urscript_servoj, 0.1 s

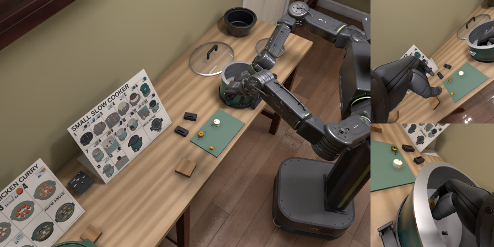R joints 91 39 -106 109 48 -57 85, 544 -79 67, -1 16 -99, 100 8 0, 15, tips 15 20 104, 12 58 105, 6 38 59, -9 35 52, -18 34 47. L joints 129 50 -112 94 107 -61 13, 563 199 320, -1 -1 -100, -87 49 0, 20, tips 13 -17 104, 13 -62 105, 6 -37 62, -9 -34 55, -19 -34 49. Torso joints 732. Base. Camera 568 1144 1399, 12 -59 -80, -98 -19 0
servoj([1.5833, 0.6827, -1.8506, 1.9045, 0.8407, -0.9867, 1.4800]) # right
rq_move(207) # right
set_thumb([0.015, 0.020, 0.104]) # right
set_index([0.012, 0.058, 0.105]) # right
set_middle([0.006, 0.038, 0.059]) # right
set_ring([-0.009, 0.035, 0.052]) # right
set_little([-0.018, 0.034, 0.047]) # right
servoj([2.2492, 0.8688, -1.9588, 1.6432, 1.8706, -1.0560, 0.2285]) # left
rq_move(193) # left
set_thumb([0.013, -0.017, 0.104]) # left
set_index([0.013, -0.062, 0.105]) # left
set_middle([0.006, -0.037, 0.062]) # left
set_ring([-0.009, -0.034, 0.055]) # left
set_little([-0.019, -0.034, 0.049]) # left
set_torso([0.732])
set_base([0.000, 0.000, 0.0000])

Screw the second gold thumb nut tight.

servoj([1.5836, 0.6820, -1.8505, 1.9036, 0.8421, -0.9873, 1.4796]) # right
rq_move(196) # right
set_thumb([0.008, 0.018, 0.104]) # right
set_index([0.019, 0.060, 0.105]) # right
set_middle([0.005, 0.038, 0.058]) # right
set_little([-0.018, 0.034, 0.046]) # right
set_thumb([0.014, -0.016, 0.104]) # left
set_index([0.014, -0.061, 0.105]) # left
set_little([-0.018, -0.034, 0.049]) # left
